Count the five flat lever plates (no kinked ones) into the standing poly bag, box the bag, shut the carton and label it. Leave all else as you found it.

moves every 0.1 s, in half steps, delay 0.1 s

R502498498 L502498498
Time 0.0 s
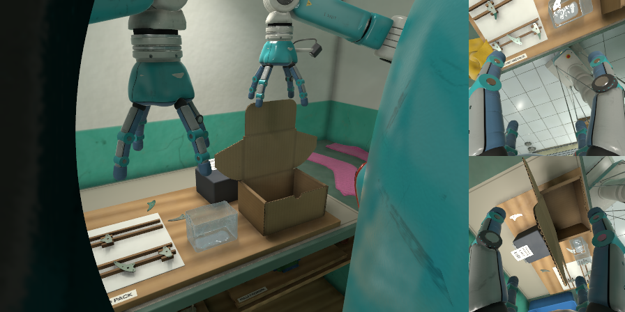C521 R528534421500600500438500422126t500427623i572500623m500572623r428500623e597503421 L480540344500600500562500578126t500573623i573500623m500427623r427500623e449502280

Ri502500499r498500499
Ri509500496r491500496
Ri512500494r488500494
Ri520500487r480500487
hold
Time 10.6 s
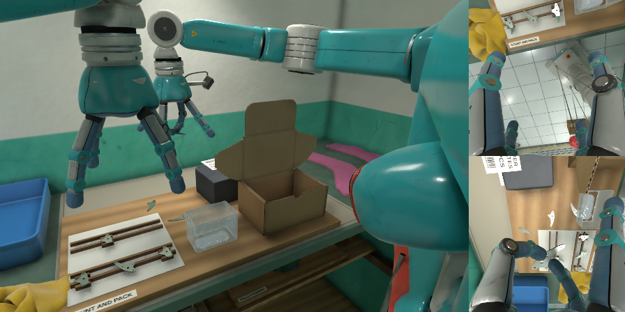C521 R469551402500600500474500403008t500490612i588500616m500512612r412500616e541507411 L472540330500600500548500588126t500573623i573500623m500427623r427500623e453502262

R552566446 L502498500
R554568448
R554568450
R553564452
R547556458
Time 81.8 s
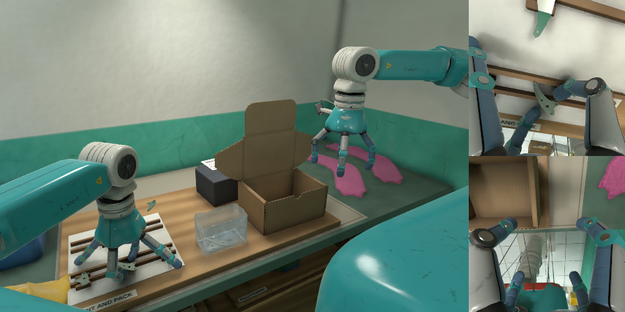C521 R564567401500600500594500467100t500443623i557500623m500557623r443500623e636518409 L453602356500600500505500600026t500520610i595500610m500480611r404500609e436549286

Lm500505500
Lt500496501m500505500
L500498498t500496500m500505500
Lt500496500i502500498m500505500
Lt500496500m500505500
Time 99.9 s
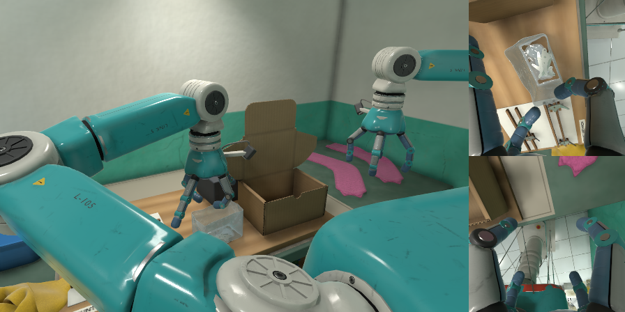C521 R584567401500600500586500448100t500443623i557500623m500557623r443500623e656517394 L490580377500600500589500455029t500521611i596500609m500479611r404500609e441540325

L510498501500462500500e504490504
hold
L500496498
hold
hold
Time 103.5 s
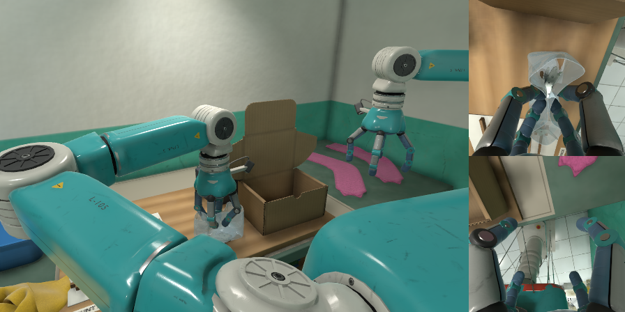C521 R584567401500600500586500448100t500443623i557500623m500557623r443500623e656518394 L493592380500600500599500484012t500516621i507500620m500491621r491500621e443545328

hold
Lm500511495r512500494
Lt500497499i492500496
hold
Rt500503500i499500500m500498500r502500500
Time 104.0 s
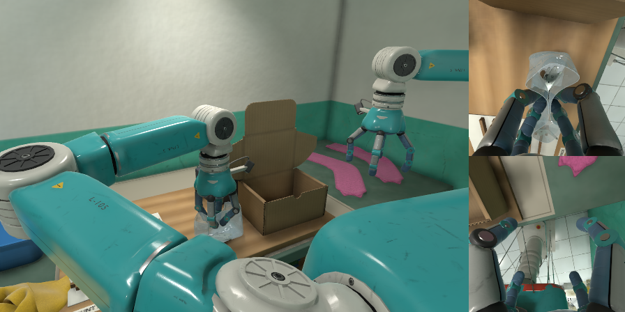C521 R584567401500600500586500448100t500443623i557500623m500557623r443500623e656518394 L493592380500600500599500484008t500513620i505500620m500492622r491500622e443545328

R499486514498496504500t500512500i491500500m500489500r511500500 Lt500496498i491500495m500511494r513500493
R495472535495490512500t500513500i489500500m500487500r513500500
R492460551493484519500t500509500i489500500m500487500r513500500 L502486500m500512494
R490450559494480521500i488500500m500488500r512500500 L502468500
R490450559494480521500t500502500i488500500m500488500r512500500 L502454500
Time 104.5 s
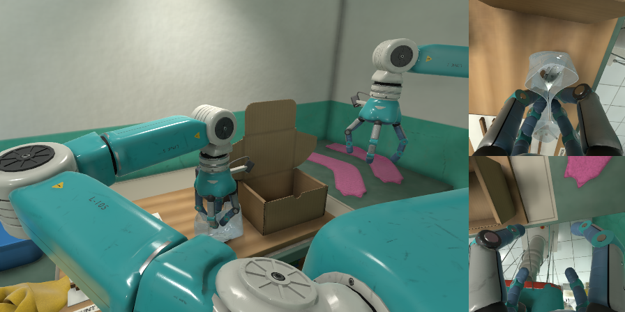C521 R583562408492600496589506455076t500456623i547500623m500545623r455500623e657519395 L493591380500600500599500484008t500513621i505500621m500492622r491500622e443544328

R492456553494482521500t500504500i488500500m500488500r512500500 L502450498
R495466544495486516500t500510500i488500500m500488500r512500500 L506448502
R497474534497490512500t500512500i487500500m500489500r511500500 L513446507502500502500
R500482520498494506500t500512500i494500500m500495500r505500500 L523442512502502502500
Rt500511500i494500500m500495500r504500500 L536436519502502502500
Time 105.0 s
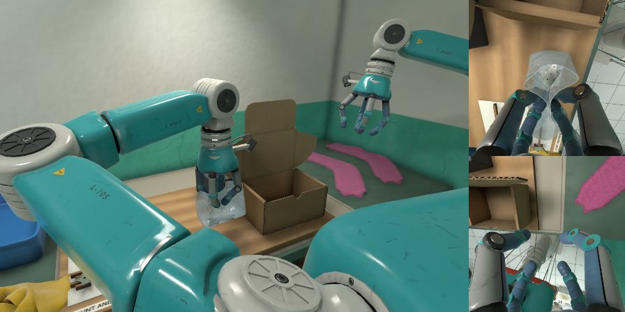C521 R580552422477596488593519468050t500465623i530500624m500528623r472500623e654522397 L495578381500600500599500484008t500513621i505500621m500492622r491500622e445539330

R500496500t500503499i494500498m500494499r506500499 L548442526504504504500e543456537
Rt500501500i498500500m500499500r501500500 L561452534506506504500e551450538
Rt500503499i497500499m500498499r502500499 L565468539506506504500e555466544
Rt500500501i501500500m500501500r499500500 L567484543508508503500e558484548
Rt500501500i498500500m500498500r502500500 L568492547510508505500
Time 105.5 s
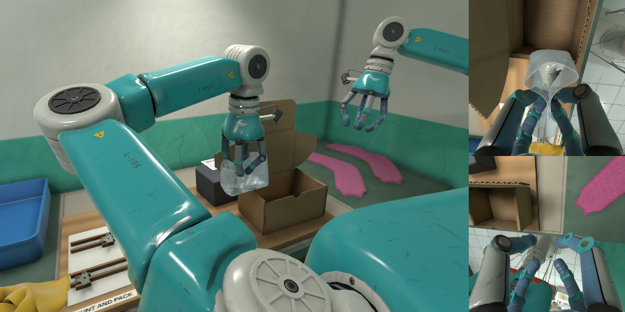C521 R580551423476596488593519469035t500475623i523500623m500523622r477500622e654521397 L510565391497600505598504479008t500513621i505500621m500492622r491500622e461528343

Rt500504499i493500498m500493498r507500498 L566494545510508505500
Rt500501500i499500500m500499500r501500500 L563496541508508505500
Rt500501500i502500501m500503501r497500501 L559498540508508505500
Ri504500501 L551498532506506504500
Rm500503501r497500501 L538500523506504502500
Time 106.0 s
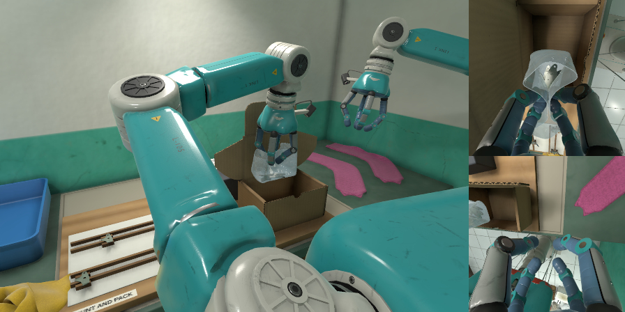C521 R580551423476596488593519469032t500476623i522500623m500522623r478500623e654521397 L528565403493599513595511472008t500513621i505500621m500492622r491500622e477527353

L523498514
hold
hold
hold
hold
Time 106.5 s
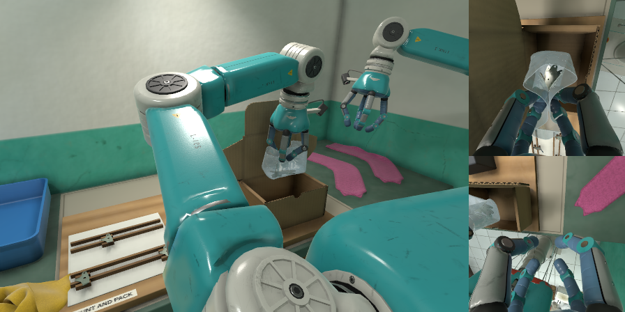C521 R580551423476596488593519469034t500476623i523500623m500524623r476500623e654521397 L532565406492599515595512471008t500513621i505500621m500492622r491500622e480526354

Re498510500 L502522498
L502546500
L502558500
L504558498
L502564494
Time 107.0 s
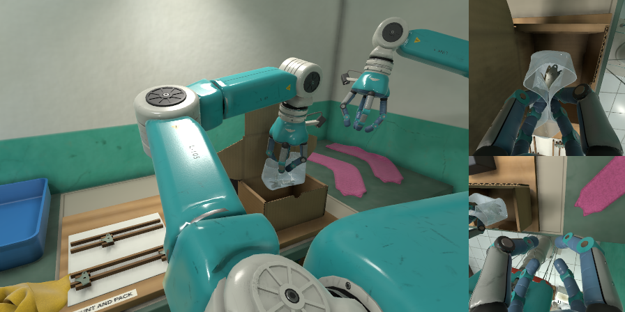C521 R580551423476596488593519469034t500476623i523500623m500524623r476500623e653522397 L532574407492599515595512471008t500513621i505500621m500492622r491500622e479532355

L498560496
L500546496
L502532494
L502516494
hold
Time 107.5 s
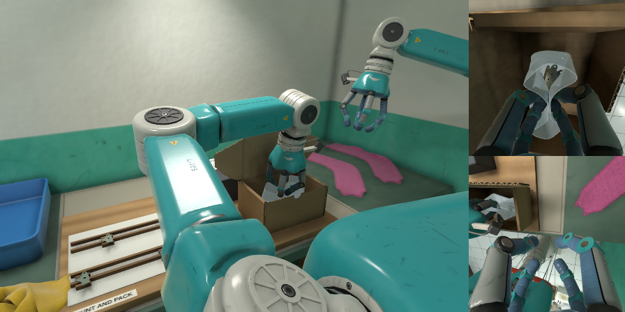C521 R580551423476596488593519469034t500476623i523500623m500524623r476500623e653522397 L532588406492599515595512471008t500513621i505500621m500492622r491500622e476539357

hold
hold
hold
Lt500499499i494500496m500508495r510500494
Lt500511502i511500502m500492500r494500500
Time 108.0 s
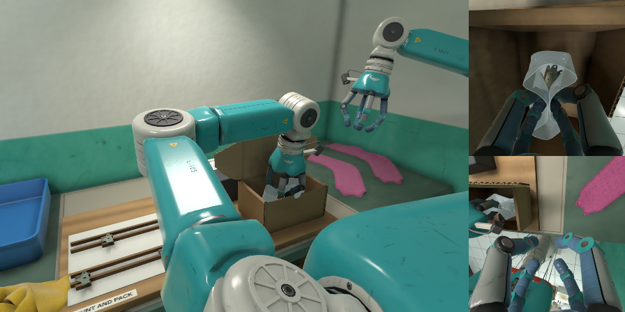C521 R580551423476596488593519469034t500476623i523500623m500524623r476500623e653522397 L532589405492599515595512471008t500513621i505500621m500492622r491500622e476540356

Lt500525503i531500504m500472502r473500502
Lt500529502i537500502m500464501r465500501
Li530500500
Li517500499m500484499
hold
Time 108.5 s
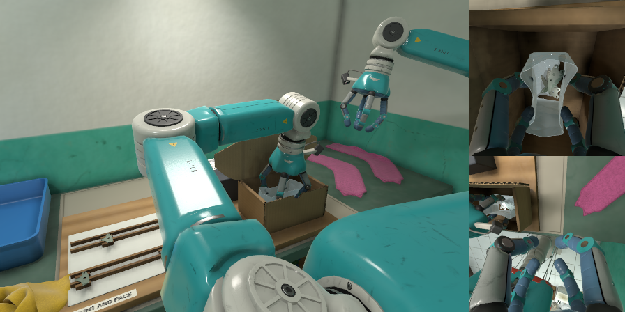C521 R580551423476596488593519469034t500476623i523500623m500524623r476500623e653522397 L532589405492599515595512471066t500541623i537500624m500462624r462500624e476540356

hold
hold
hold
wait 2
L500490498
L500474498
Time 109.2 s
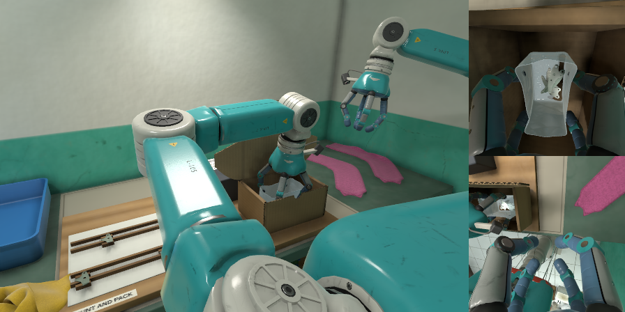C521 R580551423476596488593519469034t500476623i523500623m500524623r476500623e653522397 L532589405492599515595512471076t500544623i544500623m500456623r455500623e476540356

L502454498
L506436498
L504426498
L502426500
L498442502
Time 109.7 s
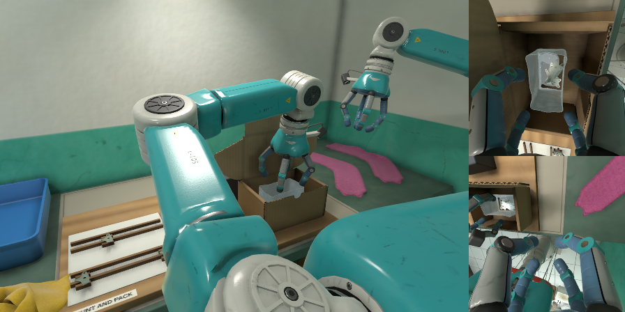C521 R580551423476596488593519469034t500476623i523500623m500524623r476500623e653522397 L533576405493599515595512471076t500544623i544500623m500456623r455500623e478533356

L500470500
hold
hold
R488496505 L483484483498480494500t500497500i497500500m500503500r503500500
R477494512 L465470467497458488500t500488500i488500500m500512500r512500500
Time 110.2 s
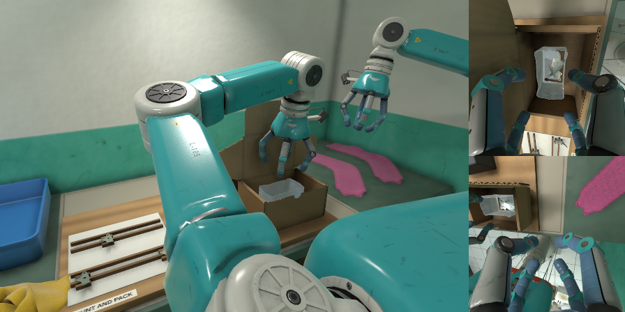C521 R580551423476596488593519469034t500476623i523500623m500524623r476500623e653522397 L532569406492599515595512471076t500544623i544500623m500455623r455500623e479530355

R469494512 L455462459495446484500t500488500i488500500m500512500r512500500
R467494511 L454458455495442482500t500488500i488500500m500512500r512500500
R465494513 L456458455495442482500t500489500i488500500m500512500r513500500
R459494515 L456458455495442480500t500496499i494500499m500506499r507500499
R459494519 L455462465493442481500t500487495i481500493m500519493r519500493
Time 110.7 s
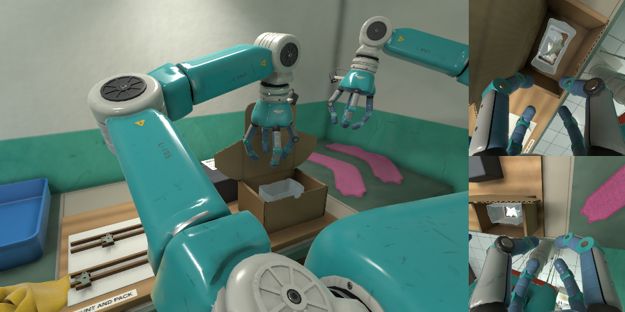C521 R572550427476596488593519469034t500476623i523500623m500524623r476500623e643522398 L521559395501600510598497519045t500529623i530500623m500470623r470500624e467526346

R461494521 L452464478493442483500t500498500i497500500m500503500r502500500
R465496517 L449470494493442483500t500491497i487500495m500513495r513500495
R465496513500500502500 L446474508495442482500t500503503i505500503m500495503r495500503
R467494511 L444478524495442482500t500496499i493500498m500507498r507500498e480496475
R471496510 L445484536495442482500t500504502i507500503m500493503r493500503e487498485
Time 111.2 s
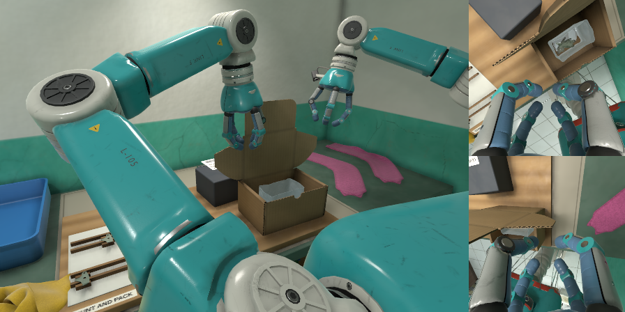C521 R561549432476596487593519469034t500476623i523500623m500524623r476500623e628522397 L508551391514599508571484569023t500519621i517500620m500483620r483500620e456525336

R481504507 L449492542495444482500m500495502r495500502e491504493
R488510503 L457500539495450484500
R492516501 L474514526497468490500
R492514499 L493524513500486496500
L500516504
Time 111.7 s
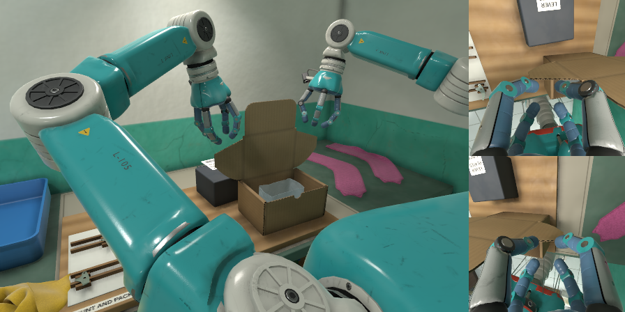C521 R556552434475596487593520469034t500476623i523500623m500524623r476500623e621524396 L496551402525596512529481594033t500523623i523500623m500477623r477500623e453526334

R500500498 L502504500
L502498498
hold
R500498498t500504500i496500500m500496500r504500500 L500498498t500496500i496500500m500504500r504500500
R498508494m500495500r505500500 L504508502r505500500
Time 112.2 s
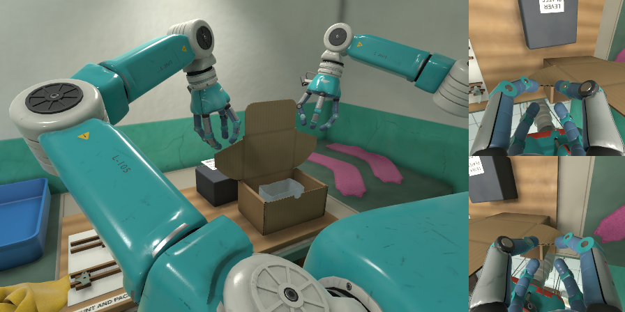C521 R555553434475596487593520469034t500476623i523500623m500524623r476500623e621524396 L496553402525596513527480594033t500523623i524500623m500477623r477500623e453527334

R493520492t500504500i495500500m500495500r505500500 L508520503t500495500i495500500m500505500r505500500
R494528494t500504500i495500500m500495500r505500500 L510528505t500496500i495500500m500505500r505500500
R494530494t500504500i495500500m500495500r505500500 L508530503t500496500i495500500m500505500r505500500
R494526494t500504500i495500500m500495500r506500500 L506526502t500496500i495500500m500505500r505500500
R494518494t500504500i495500500m500494500r506500500 L506518500t500496500i495500500m500505500r506500500
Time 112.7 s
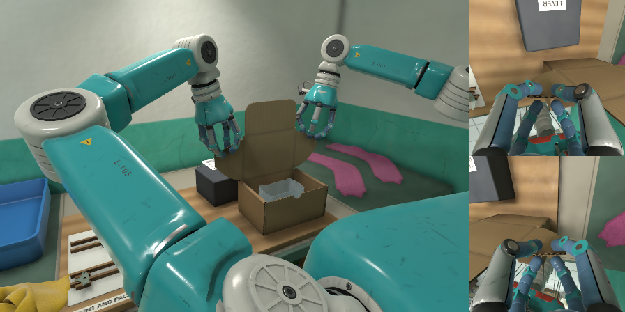C521 R554560433475596487593520469020t500483623i516500623m500516623r484500623e622527398 L497560404525596513528481594019t500516623i517500623m500484623r484500623e452530335

R498512494t500504500i495500500m500494500r506500500 L504510500t500496500i495500500m500505500r506500500
R500506496t500504500i495500500m500494500r506500500 L502504500t500495500i495500500m500505500r506500500
R500502496t500504500i495500500m500494499r506500499 L500500500t500495500i495500500m500505500r506500500
Rt500504500i495500500m500494499r506500499 Lt500501500i494500500m500505500r506500500
Rt500502500i498500499m500498499r502500499 L500498498t500501500i494500500m500502500r502500499
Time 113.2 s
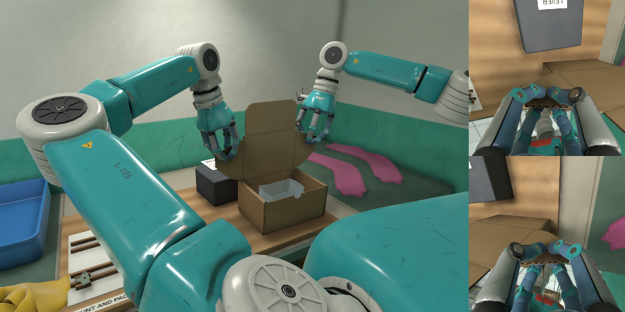C521 R553563432475596488593520469007t500489623i511500624m500509624r491500624e623529398 L498563404525596513528480594007t500511624i511500624m500490624r491500624e452531336

Rt500509494i484500490m500484490r516500490 Lt500489494i486500491m500514491r516500490
Rt500519487i472500478m500472478r529500478 Lt500479487i473500478m500527479r529500477
R500498498500502500500t500524481i465500468m500465467r535500467 Lt500474480i465500466m500535467r536500465
R502496496500508500500i467500470m500466469r534500468 L504496496500494500500t500476482i467500469m500533469r535500467
R505496492500514500500t500521483 L505494492500486500500t500477483
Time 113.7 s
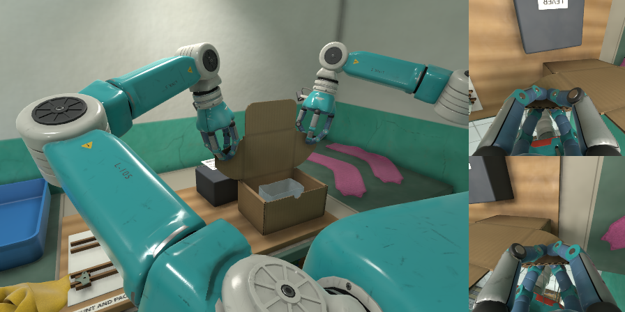C521 R553563432475596488592519467001t500492621i508500622m500507622r493500622e623529399 L498563404524596513527481594001t500507621i508500623m500493622r493500623e452531336

R507496487500522500500i467500470 L509496487500478500500r534500468
R507498485500530500500t500521484m500467470 L509498485500470500500i467500470
R507498481500536500500 L511498485500464500500
R504498480500540500500 L513496485500460500500
R502496478500542500500 L515496485502458500500
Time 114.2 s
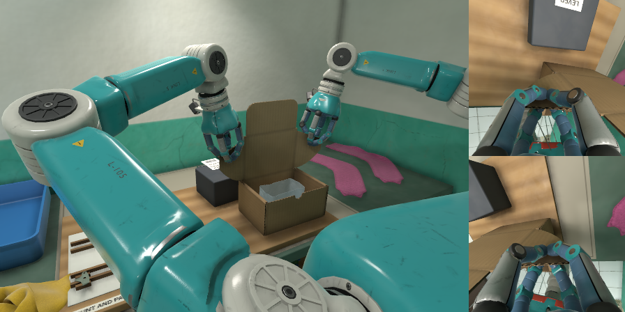C521 R554564429473596495581519444001t500493621i508500622m500507622r493500622e630527399 L500563401520596519501481598001t500507621i508500623m500493622r493500623e451530333

R498496476500546500500 L517496485500456500500
R494498474500548500500 L521496486500452500500
R494498474500548500500e509474491 L523494490500450500500
R492496475500548502500e505472488 L525494492500452500500
R490498475500548502500 L527496492500452500500
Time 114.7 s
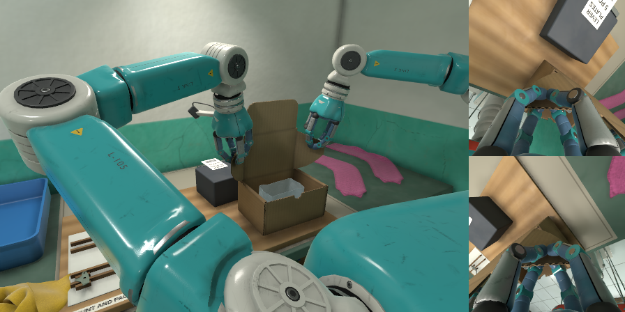C521 R554564423474596507549519415001t500493621i508500622m500507622r494500622e636522398 L505563398510596525459481589001t500507621i508500623m500493622r493500623e451525332

R486500477500548500500 L528498496500452500500
R484496479500548500500 L528496500502452498500e525476514
R482496479500546500500 L526496502502454498500
R481496481500544500500 L526496502500456500500i467499470m500533470r534499468
R479496484500542500500 L524496504500458500500i467499470r534499468
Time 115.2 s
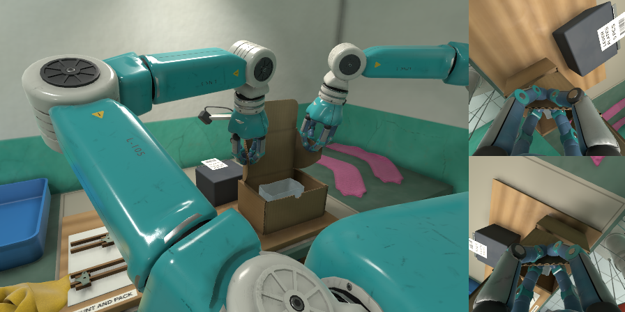C521 R551564419479596518505519402001t500492621i508500622m500507622r494500622e633516394 L510563398498596528423481561001t500507622i508500623m500493622r494500622e457520335

R481496485502540500500 L523496506500460500500i467499470r534499468
R483494487502532500500r533501470 L521496506500468500500i467499470r534499468
R485496487502524500500 L518498505502476502500i467498470r534499468
R492504479512516505500 L520506495513484507500t500477482i467498470r534498468
R502512470523508512500 L523514482523492510500i467498470r534498468
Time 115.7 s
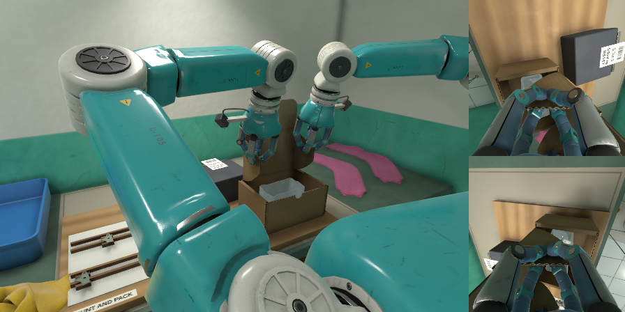C521 R547564417486596526473521406001t500492621i508500622m500507622r494500622e627512391 L514563399487596527408479532002t500508622i507500622m500493622r494500622e464517340

R503514466525506514500 L522516476527496512500i468498470r533498468
R502518470525504514500 L520518478525496512500i468498470r533498469
R502522472527500514500 L519522481525498514500i468498471r533498469
R506524473527498512500 L517524481525502514500i468498471r533498469
R506524477525494510500 L511522481523506514500i468498471r533498469
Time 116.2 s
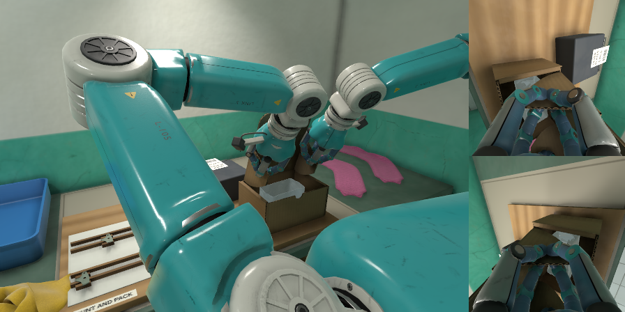C521 R549569411475583549463539416002t500492621i508500622m500507622r494500622e632507389 L518569394474584549410461519002t500508622i507500622m500493622r494500622e466515339

R509524481523492508500 L505522482521506514500i468498471r533498469
R513526485525494508500 L503526482523504516500i468498471r533498469e517498511
R511530487529498512500e488502501 L501528482527502516500i468498471m501533470r533498469e523500518
R509528489529498512500e480510505 L499526486525502516500i468498472m501533470r534498469
R508524493523500510500e485526517 L499522488521500514500i468498472m501533470r534498469
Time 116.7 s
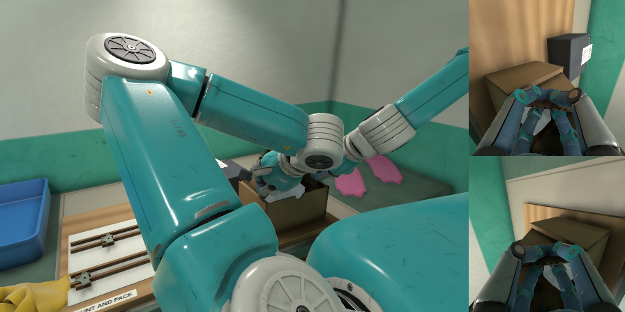C521 R552576407465564568459555427001t500492621i508500622m500507622r494500622e633506388 L519575390466564569416446509001t500507621i508500622m500493622r493500623e469514342

R506514496512500505500e493530519 L497512492511500507500i468497472m501533470r534498469
R502504500504498498500e501518514 L496502496500500502500i468497471r534498468
R500492504493496488500e510500503 L494490500488502499500i468497471m501533469r534497468
R500486506485496483500e516488493 L496482502478504498500t500478483i468497471m501533470r534497468
R498488506487498487500 L496484502482504497500i468497471m501533470r534497468
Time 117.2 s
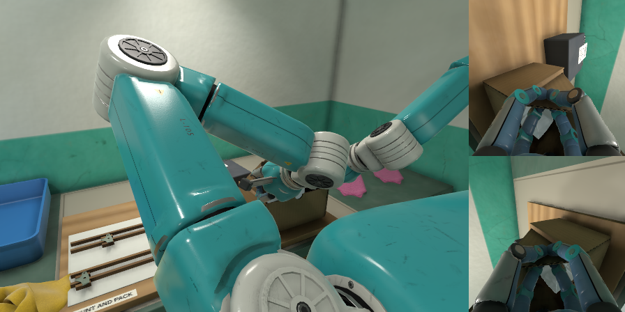C521 R553577407463561570462558428001t500492621i508500622m500507622r494500622e632510391 L518576389465561571419442510001t500507621i508500623m500493622r493500623e472515344

Li468497471m501533470r534497468
Li468497470m501533469r534497468
Li468497470m501533469r534497468
Rt500520485i467501470m500466469r533501470 Li468497470m501533469r534497468
Li468497470m501533469r534497468
R502498502498502498500t500511493i481501487m500480487r519501487 L500496498498498498500t500488493i481498488m500519487r520498487
